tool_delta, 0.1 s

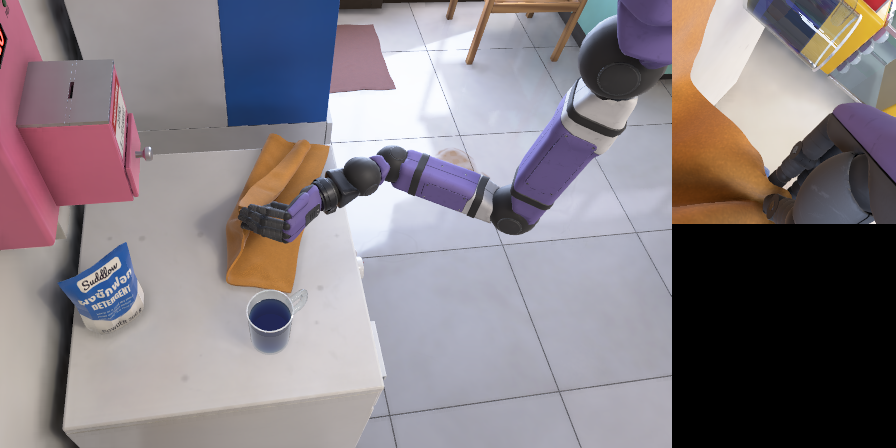R -81 873 616, -100 4 7, -7 0 -100, 0, tips 16 40 121, 22 55 121, 3 50 124, -13 48 120, -27 49 106. Base. Camera 1009, 8 81 58, 100 -9 0

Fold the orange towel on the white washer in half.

R503502498499499497500t506538475i497474488m503485491r500501500l500500501 B500500500
